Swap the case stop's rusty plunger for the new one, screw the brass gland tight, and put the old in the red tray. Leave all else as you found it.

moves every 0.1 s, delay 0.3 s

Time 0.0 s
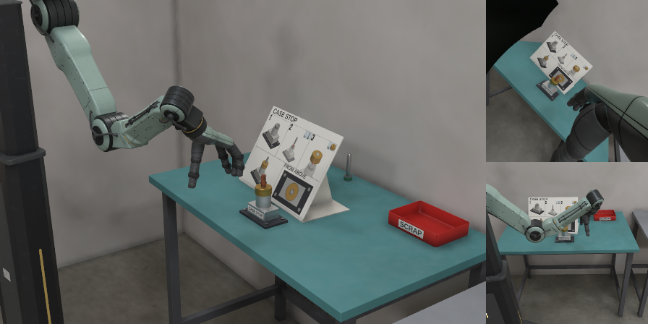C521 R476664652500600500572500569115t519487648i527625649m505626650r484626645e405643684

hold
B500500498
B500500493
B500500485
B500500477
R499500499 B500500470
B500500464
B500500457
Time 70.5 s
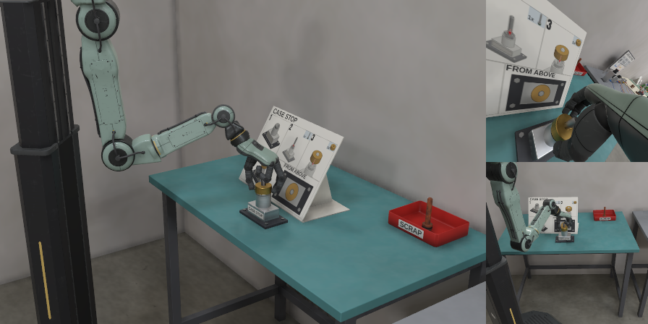C521 R514701721501600500596499472059t519516649i531593650m508595650r487550571e402669714

R527501514500495500500t500501500r500499503
R530500507500495499500
R528500497500495500500t499508500r500500501
R523500487500495500500t496510500
R515500480500495499500t494507500
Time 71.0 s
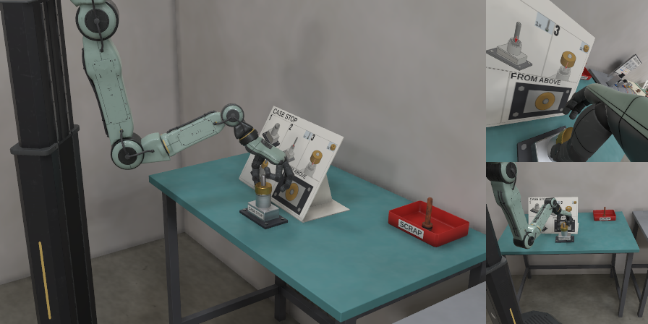C521 R520701725500600500597500477065t521511649i530594650m508595650r487549579e409668715

R506500475500494499500t491507499
R495501476500494500500t490501499
R485501480500494500500t492495500
R478501488500494499500t494491500
R474501498500495499500t498488501
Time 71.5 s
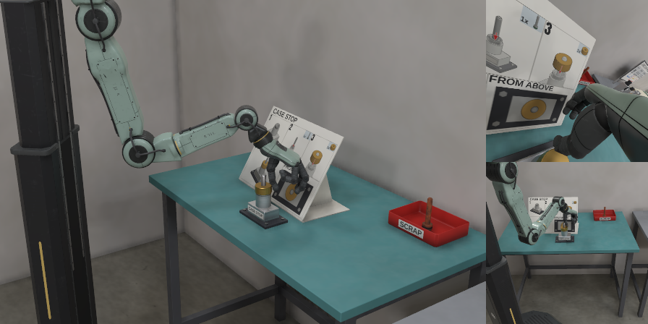C521 R531701720500600500599500486050t523526648i530594650m508595650r487549580e418666714

R475502508500495500500t501488501
R479502517500495500500t505489501
R488501524500495500500t508493501
R498500527500495500500t511498501
R508500526500495501500t512504501
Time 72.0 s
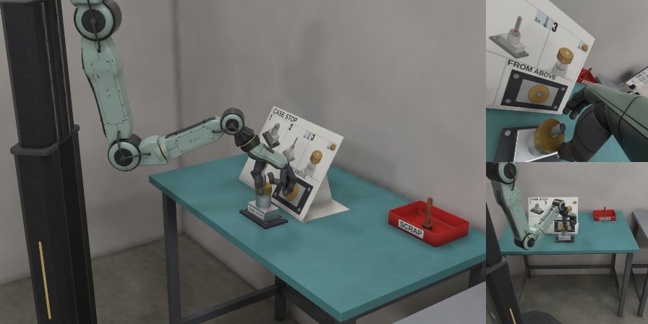C521 R520701716500600500600500497059t509517648i530594650m508595650r487549580e408668713

R518500521500496500500t509509501
R524499512501496500500t505512500
R525500501501495500500t501513500
R522500490500495499500t498511500
R516499482500495499500t495508500
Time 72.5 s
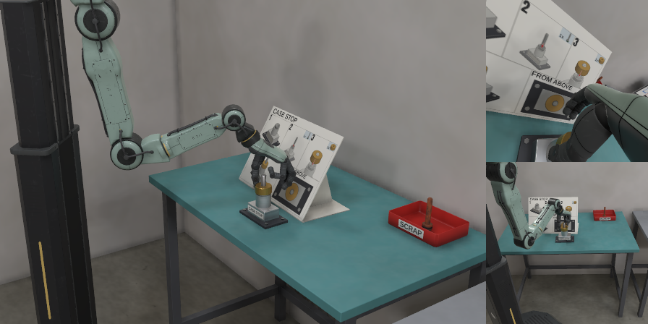C521 R522702729500600499600500507067t524509649i530594650m508595650r487549580e409668714

R507500477500494500500t493504500
R497501476500494500500t491499500
R487502479500495500500t490493500
R478502485500495500500t492489500
R473502495500494500500t496485501
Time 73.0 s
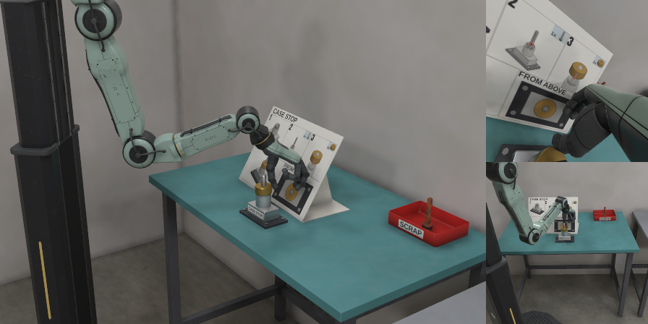C521 R531701723500600500599500516049t527527648i530594650m508595650r487549580e419666713

R472501506500495500500t501485501
R477501516500495500500t505488501
R485501524500495500500t509494501
R495501527500495501500t511500501
R506501526500495501500t510506501
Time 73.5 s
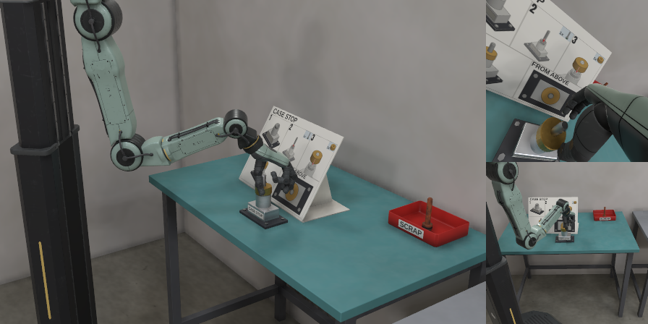C521 R520701718500600500596500526061t510515648i530594650m508595650r487549580e410668712

R516500521501496500500t508510500
R522500513501496500500t503512500
R524499503500495500500t499513500
R523499493500494499500t496511500
R517500483501494499500t493507499
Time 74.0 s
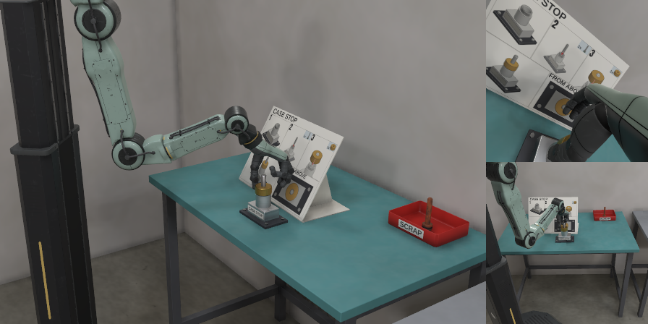C521 R520702730500600499594501535069t524507649i530594650m508595650r487549580e411668713

R509501477501495500500t491502499
R499501474500495500500t489496500
R488501477500494500500t491491501
R479502485500494500500t494488501
R473502494500495500500t499487501
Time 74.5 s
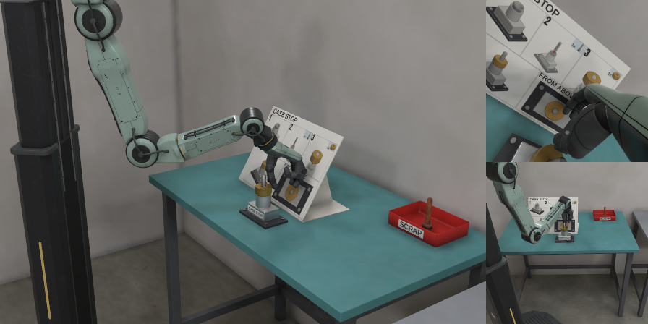C521 R530701727500600500590500543047t525529647i530594650m508595650r487549580e422665712

R472501504500495500500t503487501
R476501514500495500500t507491501
R483501522500495500500t510497501
R492501527500495501500t511503501
R503500526500495501500t510508501
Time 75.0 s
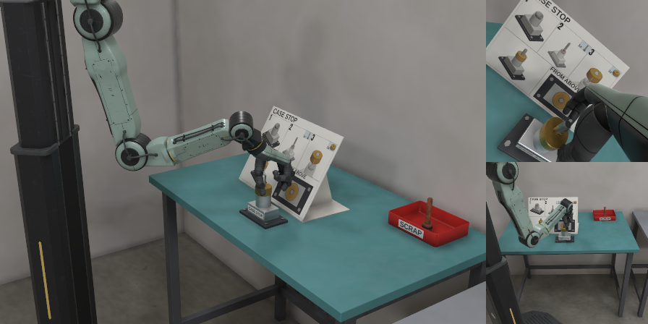C521 R519701721501600500585500553063t510513648i530594650m508595650r487549580e415667710

R514501522500495500500t506512501
R521500515501495500500t502514501
R524500505501495500500t497514500
R523499494500495499500t495510500
R518500484500495499500t493505499
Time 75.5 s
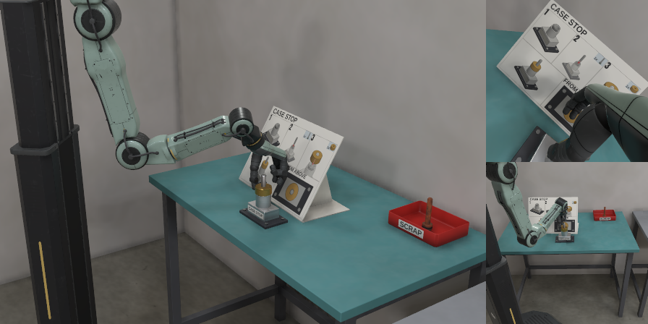C521 R518702733500600499580501560068t526508649i530594650m508595650r487549580e414667712

R509501478501494500500t491499500
R500501475500494500500t490494500
R490501476500495500500t492488501
R480501480500495500500t496486501
R472501487500495500500t500486501
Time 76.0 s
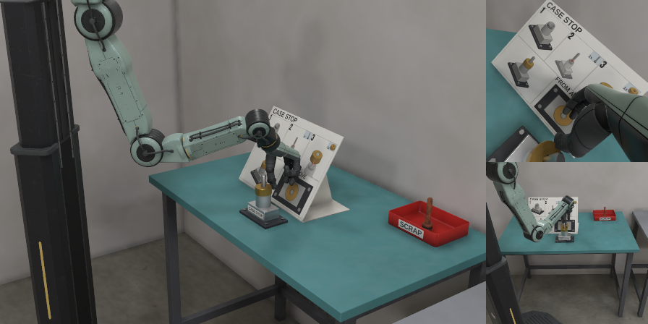C521 R528701729500600500573500569045t522531648i530594650m508595650r487549580e426664711

R465501495500495500500t504488500
R470501499500496501500t507493500
R485501500t506499500
Rt503504500
Rt501505500
